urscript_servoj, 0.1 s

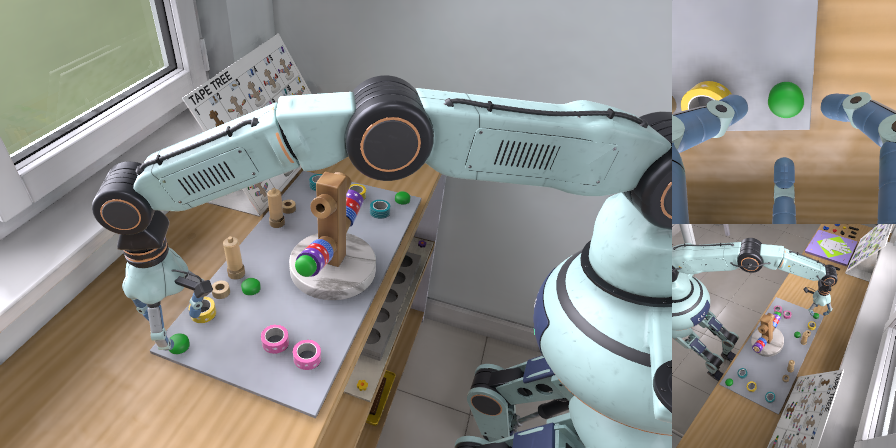R joints -25 66 38 -4 69 -33, 609 293 69, -1 0 -100, 51 86 -1, 62, tips 0 -39 146, 34 20 147, -34 20 147. Torso joints 255. Base. Camera 147 674 708, 31 -71 -63, -92 -40 -1
servoj([-0.4323, 1.1537, 0.6595, -0.0713, 1.1959, -0.5785])
rq_move(143)
set_thumb([0.000, -0.039, 0.146])
set_index([0.034, 0.020, 0.147])
set_middle([-0.034, 0.020, 0.147])
set_torso([0.255])
set_base([0.000, 0.000, 0.0000])

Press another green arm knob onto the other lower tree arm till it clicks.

servoj([-0.4335, 1.1868, 0.6462, -0.0722, 1.1776, -0.5760])
rq_move(194)
set_thumb([0.000, -0.031, 0.144])
set_index([0.022, 0.013, 0.144])
set_middle([-0.022, 0.013, 0.143])
